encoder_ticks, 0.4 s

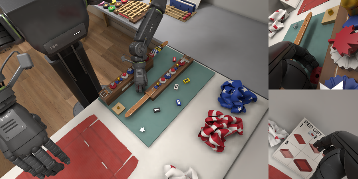R joints 129 48 -110 97 89 -72 48, 571 -221 401, 0 0 -100, 100 0 0, 81, tips 13 -10 103, 18 89 104, 3 89 105, -11 90 102, -24 88 86. L joints 77 61 -119 127 23 -37 59, 390 157 21, 0 0 -100, -77 64 0, 31, tips 13 -16 105, 20 -60 105, 5 -60 105, -8 -34 55, -18 -33 50. Torso joints 737. Base. Camera 772 -135 723, -46 31 -83, 67 74 -9
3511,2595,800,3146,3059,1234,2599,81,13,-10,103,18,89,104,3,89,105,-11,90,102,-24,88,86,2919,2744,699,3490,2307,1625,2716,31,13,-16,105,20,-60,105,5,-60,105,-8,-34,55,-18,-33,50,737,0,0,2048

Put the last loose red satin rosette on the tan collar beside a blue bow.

3511,2596,800,3147,3059,1233,2599,81,13,-10,103,18,89,104,3,89,105,-11,90,102,-24,88,86,2959,2762,702,3522,2354,1602,2700,15,13,-26,103,20,-56,105,5,-57,104,-8,-34,52,-17,-33,48,737,0,0,2048
